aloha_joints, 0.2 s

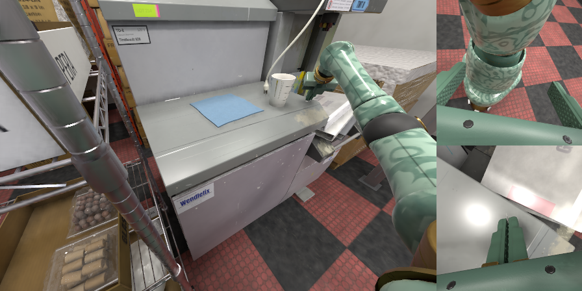R joints 93 63 -30 54 75 -103 -128, 630 -720 867, 38 -39 -84, -71 -70 1, 2. L joints 71 146 -75 136 -71 122 -172, 152 355 874, -38 -75 -53, -91 40 9, 110. Torso joints 87. Camera 270 -43 1124, 67 -39 -63, -51 -86 0
[1.236, 2.542, -1.309, 2.376, -1.239, 2.127, -3.010, 1.00, 1.625, 1.107, -0.522, 0.941, 1.303, -1.796, -2.228, 0.02, 0.087]

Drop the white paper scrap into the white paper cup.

[1.236, 2.543, -1.306, 2.377, -1.237, 2.127, -3.007, 1.00, 1.625, 1.101, -0.524, 0.928, 1.300, -1.790, -2.235, 0.05, 0.087]
